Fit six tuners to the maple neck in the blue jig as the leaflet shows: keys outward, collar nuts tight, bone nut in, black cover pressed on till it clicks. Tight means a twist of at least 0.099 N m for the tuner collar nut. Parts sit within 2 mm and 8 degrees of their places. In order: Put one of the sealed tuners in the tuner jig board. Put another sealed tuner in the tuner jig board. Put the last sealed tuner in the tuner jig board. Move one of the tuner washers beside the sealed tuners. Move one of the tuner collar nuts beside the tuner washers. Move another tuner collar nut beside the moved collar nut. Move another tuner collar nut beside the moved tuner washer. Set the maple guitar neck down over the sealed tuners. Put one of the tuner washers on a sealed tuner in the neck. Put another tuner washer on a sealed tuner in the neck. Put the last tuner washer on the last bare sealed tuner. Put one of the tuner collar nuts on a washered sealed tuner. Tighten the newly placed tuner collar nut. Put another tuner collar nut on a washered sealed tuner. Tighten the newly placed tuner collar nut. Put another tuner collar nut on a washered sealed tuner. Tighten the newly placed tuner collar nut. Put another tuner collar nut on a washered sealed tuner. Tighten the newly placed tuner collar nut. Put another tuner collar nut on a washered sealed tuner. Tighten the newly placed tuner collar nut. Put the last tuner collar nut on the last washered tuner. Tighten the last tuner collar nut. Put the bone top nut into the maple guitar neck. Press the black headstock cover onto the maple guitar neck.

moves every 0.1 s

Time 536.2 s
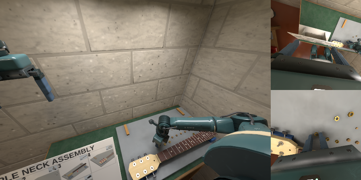C532 R538654332500600500565500576022e603573306 L420544303500600500593500538110e380511244 E478532

R500502500
R500505500500501500500
R501506500500502500496
R501506500
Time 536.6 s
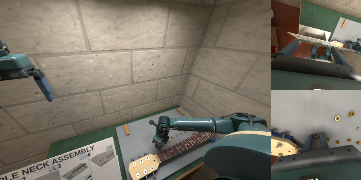C532 R538655332500600500566500575021e603574306 L420544303500600500593500538110e380511244 E478532

R500506500500501500500
R500506500500501500500
R500506500
R500505500
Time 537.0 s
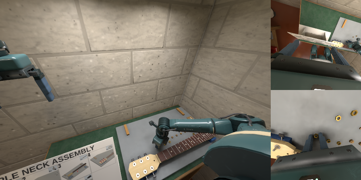C532 R539658332500600500567500574021e602575306 L420544303500600500593500538110e380511244 E478532

R500505500
R500505500
R500500500
hold
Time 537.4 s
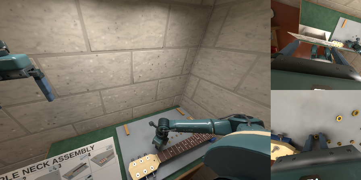C532 R540660329500600501566499575021e604577303 L422546299500600500592500538110e382513240 E478532

hold
hold
hold
hold
R500500500500500500488
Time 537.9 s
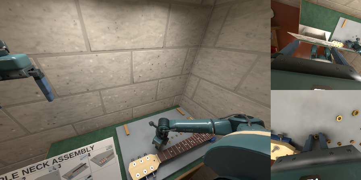C532 R538659332500600500567500574020e602575306 L420544303500600500593500538110e380511244 E478532

hold
hold
R500500500500500500495
hold
hold
R500500500500500500504
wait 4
R500494500
R499488500
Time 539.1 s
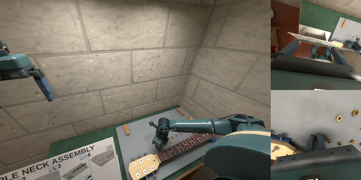C532 R538658332500600500567500574012e602575306 L420544303500600500593500538110e380511244 E478532

R495479497500497500500
R488473492500494500500
R478471484500489500500
R468473477500485500500
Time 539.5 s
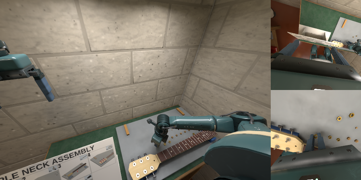C532 R533648329500600501560500580012e602573308 L420544303500600500593500538110e380511244 E478532

R461478472500481500500
R459483471500480499500
R458489470500479499500
R459494471500479500500
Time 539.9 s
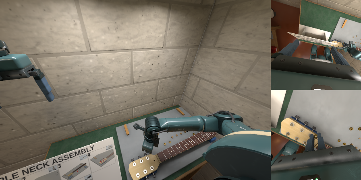C532 R516640317500600500535499594012e590579314 L420544303500600500593500538110e380511244 E478532

R462498473500481501500
R467501476500484500500
R474505481500487500500
R480509487500490500500
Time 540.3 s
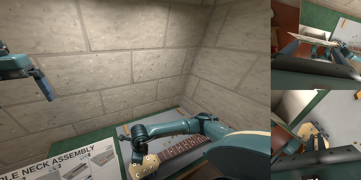C532 R502641307500600500512500599012e576585318 L420544303500600500593500538110e380511244 E478532

R489510492
R495509496500498501500
hold
R500502500
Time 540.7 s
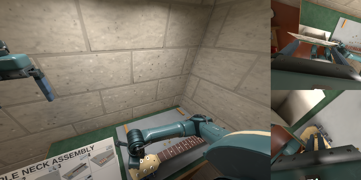C532 R499644305500600500507500600012e573587318 L421544303500600500593500538110e380511244 E478532

hold
hold
R500501500
R501503499
R501505498
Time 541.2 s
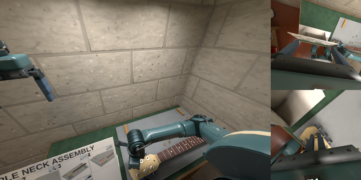C532 R499645305499600500507500600012e573588318 L420544303500600500593500538110e380511244 E478532

R500506499
R500506500
R500506500
R500506500
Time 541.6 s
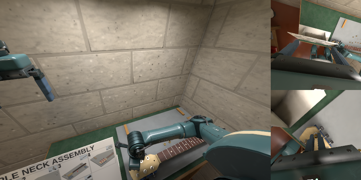C532 R499647305500600500507500600012e573588317 L420544303500600500593500538110e380511244 E478532

R500506500
R500504500
R500502500
R500500500
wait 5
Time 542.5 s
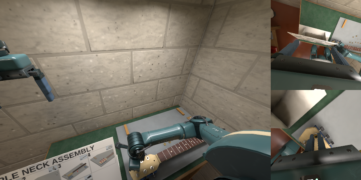C532 R499649305500600500507500600012e573589317 L420544303500600500593500538110e380511244 E478532

R500500500500508500500
R500500500499519500500
R499500500499535500500
R499500500499549500500
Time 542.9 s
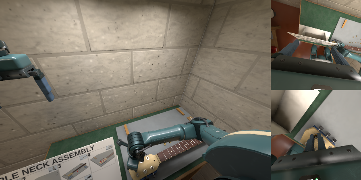C532 R499649305500600500533500594012e573591315 L420544303500600500593500538110e380511244 E478532

R499500500499557500500
R499499500499559501500e501518482
R498499500499558501500
R498499500499558501500
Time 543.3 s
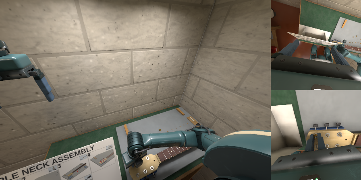C532 R500649305501600500592499539012e574598308 L420544303500600500593500538110e380511244 E478532

R498499500499558501500
R498499500499556501500e500511487
R498499500499550501500e500506492
R498499500499538501515e501500500
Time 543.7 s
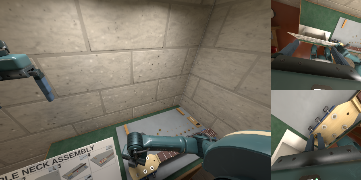C532 R500649305501600500593499463012e573602303 L420544303500600500593500538110e380511244 E478532

R498499500500515501509
R500500500500490501500
R501501500500466500500
R501501500501451500500
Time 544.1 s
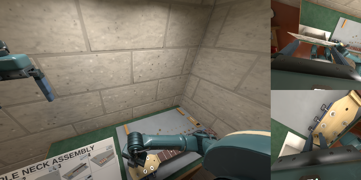C532 R499649305500600500595500468021e574600306 L421544303500600500593500538110e380511244 E478532

R500500500501443500500
R501500499501441500500
R501500500501441500500
R501500500501442500500e498486513
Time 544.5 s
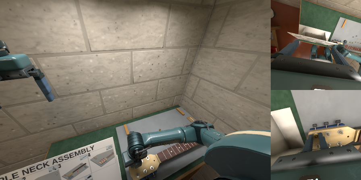C532 R499649305500600500588500548021e573592314 L420544303500600500593500538110e380511244 E478532

R501500500501442499500
R500500499501443499500
R500500500501450500500
R500500500500462500488
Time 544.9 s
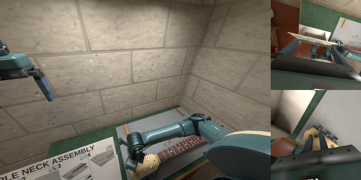C532 R499649305500600500527500596021e572586319 L420544303500600500593500538110e380511244 E478532

R501500500500485500500
R500500500500510500500
R500500500499534500495
R499500500499549500500
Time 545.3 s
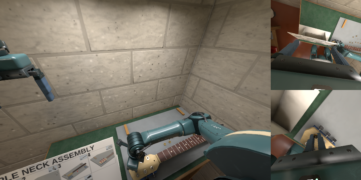C532 R499649305500600500533500594012e572586319 L420544303500600500593500538110e380511244 E478532

R499500500499557500500e503518485
R499499500499558500500
R499499500499558501500
R498499500499559501500
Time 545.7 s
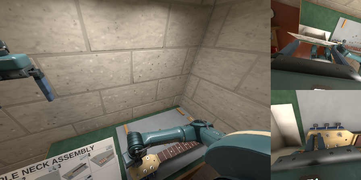C532 R500649305501600500592499540012e573593313 L420544303500600500593500538110e380511244 E478532

R498499500499558501500
R498499500499557501500e501518481
R498499501499550501500
R498499501499539501514
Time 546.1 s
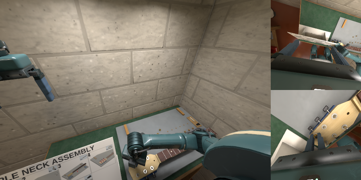C532 R500649305501600500593499462012e574600306 L420544303500600500593500538110e380511244 E478532

R499499500500515501509
R499500500501490501500
R500501500501466500500
R501500500501451500500
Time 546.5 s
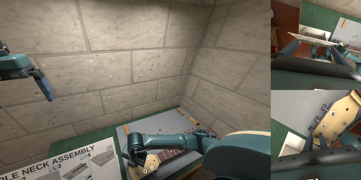C532 R499649305500600500595500468021e574599307 L420544303500600500593500538110e380511244 E478532

R501500500501443500500e500485516
R501500500501441500500
R501501499501442499500
R501500500501442499500
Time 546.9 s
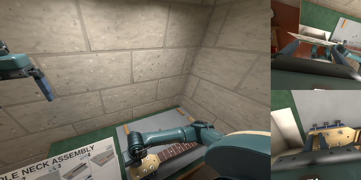C532 R499649305500600500588500548021e573592314 L420544303500600500593500538110e380511244 E478532

R500500500501442500500
R500500500501443500500e498486511
R501500499500450500500
R501500500500462500488
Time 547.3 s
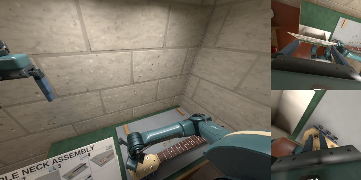C532 R499649305500600500528500596021e572586319 L421544303500600500593500538110e380511244 E478532

R500500501500484500500
R500500500500509500500
R499500499500534500495
R499500500499550500500
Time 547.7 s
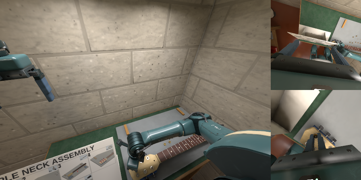C532 R499649305500600500533500594012e572586319 L420544303500600500593500538110e380511244 E478532

R499500500499557500500
R499500500499558500504
R499499500499559501500e503518483
R498499500499558501500
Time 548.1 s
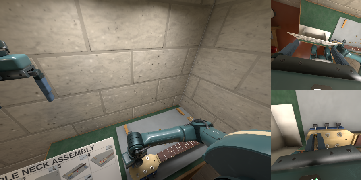C532 R500649305500600500592500539012e573593313 L420544303500600500593500538110e380511244 E478532

R498499500499558501500
R498499501499557501500
R498499501499550501500
R499499501500540501500e500513485
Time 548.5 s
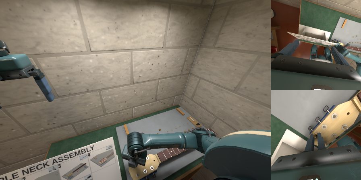C532 R500649305501600499593499463012e574599307 L420544303500600500593500538110e380511244 E478532

R499499501500524501500
hold
hold
hold
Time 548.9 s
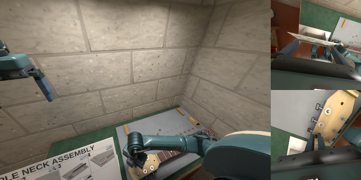C532 R500649305500600499583499444012e574601304 L420544303500600500593500538110e380511244 E478532

R499499500501492500514
R499499500501481500509
R500500500501464500500
R501501500501450500500
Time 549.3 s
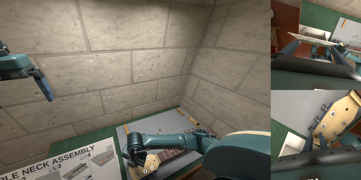C532 R499649305500600500595500468021e574599307 L420544303500600500593500538110e380511244 E478532

R501501500501443500500e500485516
R501500500501441500500
R500500499500442500500
R500500499501442499500
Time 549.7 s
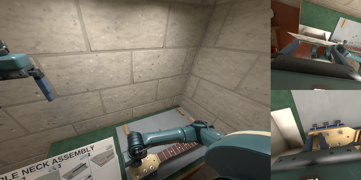C532 R499649305500600500588500548021e573592314 L420544303500600500593500538110e380511244 E478532

R501501500501442499500
R501500500501443500500e498486511
R501500500500450500500
R501500499500461500488
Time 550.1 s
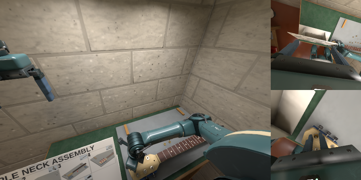C532 R499649305500600500527500596021e572586319 L421544303500600500593500538110e380511244 E478532

R500500500500485500500
R500500500500510500500
R499500500499534500500
R499500500499549500495
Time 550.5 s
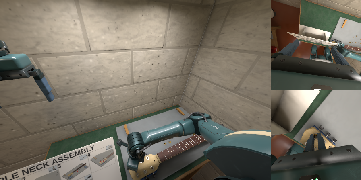C532 R499649305500600500533500594012e572586319 L420544303500600500593500538110e380511244 E478532

R499500500499556500500
R499499500499558500504e503518485
R499499500499558501500
R499499500499559501500
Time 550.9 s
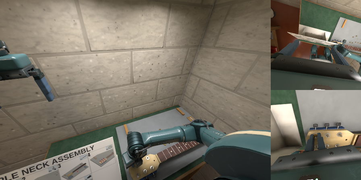C532 R500649305500600500592500540012e573593313 L420544303500600500593500538110e380511244 E478532

R498499500499558501500
R498499501499557500500
R498499501499550501500e499515483
R498499500500539501515
